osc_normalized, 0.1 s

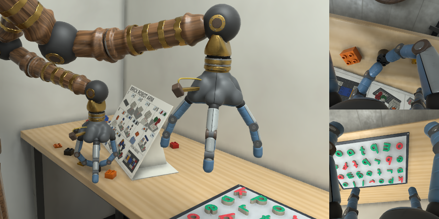R 630 26 269, 0 0 -100, 0 100 0, 195, tips 0 -110 179, 109 0 179, 0 109 179, -109 0 179. L 218 353 21, 0 0 -100, -94 -34 0, 18, tips 0 19 163, 143 0 160, 0 -19 163, -141 0 162. Base. Camera 635 -711 540, -16 96 -25, 98 17 5

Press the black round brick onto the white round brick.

[0.000, 0.000, 0.000, 0.000, 0.000, 0.000, -1.00, 0.000, 0.000, 0.000, 0.000, 0.000, 0.000, 0.000, 0.000, 0.000, 0.000, 0.000, 0.000, 0.000, 0.000, 0.000, 0.000, 0.000, 0.000, 0.85, 0.000, 0.000, 0.000, 0.000, 0.000, 0.000, 0.000, 0.000, 0.000, 0.000, 0.000, 0.000, 0.000, 0.000, 0.000]
